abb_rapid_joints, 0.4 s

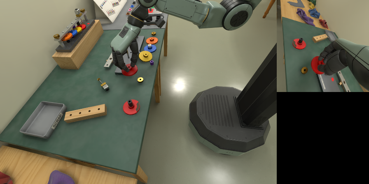R joints -14 19 96 19 -80 -27, 643 231 913, 3 4 -100, 72 69 5, 14, tips 19 39 149, 32 72 151, 8 71 150, -14 52 67. Torso joints 680. Base. Camera 450 665 1310, 24 -58 -78, -97 -20 -15
MoveAbsJ [-14.4,19.4,96.1,18.9,-79.9,-26.6], vmax, fine, tool0;
g_MoveTo 13.5;
Set_thumb [19.5,38.8,148.9];
Set_index [31.5,71.5,150.6];
Set_middle [7.9,71.4,149.6];
Set_ring [-13.6,51.6,67.1];
Set_torso [680.0];
Set_base [0.0,0.0,0.0];

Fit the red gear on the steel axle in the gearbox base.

MoveAbsJ [-9.4,19.5,99.1,21.5,-84.5,-29.7], vmax, fine, tool0;
g_MoveTo 0.2;
Set_thumb [22.0,50.1,145.8];
Set_index [30.0,64.4,148.9];
Set_middle [7.8,68.2,148.5];
Set_ring [-13.6,51.2,67.4];
